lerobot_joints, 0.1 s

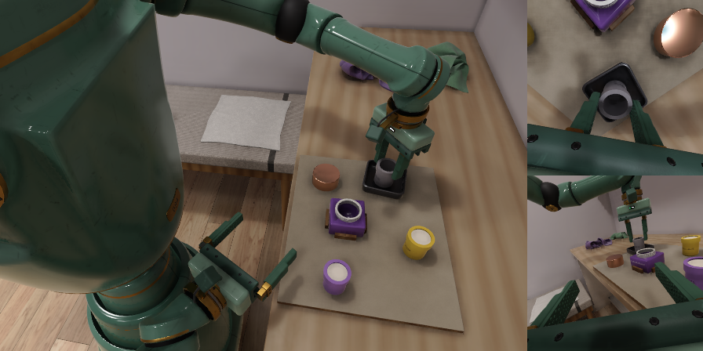R joints 28 47 -91 117 -94 -36 -42, 304 -15 75, 53 84 0, 84 -53 0, 110. L joints 68 31 -68 82 101 -112 117, 539 188 69, 0 0 -100, -56 83 0, 44. Torso joints 313. Base. Camera 369 -338 601, -11 66 -74, 99 13 -4
{"right_j1.pos": 28.4, "right_j2.pos": 47.3, "right_j3.pos": -90.5, "right_j4.pos": 117.3, "right_j5.pos": -93.7, "right_j6.pos": -36.5, "right_j7.pos": -42.2, "right_grip.pos": 100, "left_j1.pos": 68.0, "left_j2.pos": 30.8, "left_j3.pos": -67.7, "left_j4.pos": 82.5, "left_j5.pos": 100.6, "left_j6.pos": -111.9, "left_j7.pos": 116.9, "left_grip.pos": 40, "t1.pos": 313.1, "forward.pos": 0.0, "left.pos": 0.0, "turn_left.pos": 0.0}

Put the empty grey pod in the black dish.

{"right_j1.pos": 28.4, "right_j2.pos": 47.3, "right_j3.pos": -90.5, "right_j4.pos": 117.3, "right_j5.pos": -93.8, "right_j6.pos": -36.5, "right_j7.pos": -42.2, "right_grip.pos": 100, "left_j1.pos": 67.9, "left_j2.pos": 30.9, "left_j3.pos": -67.8, "left_j4.pos": 82.8, "left_j5.pos": 100.6, "left_j6.pos": -111.9, "left_j7.pos": 117.1, "left_grip.pos": 31, "t1.pos": 313.1, "forward.pos": 0.0, "left.pos": 0.0, "turn_left.pos": 0.0}
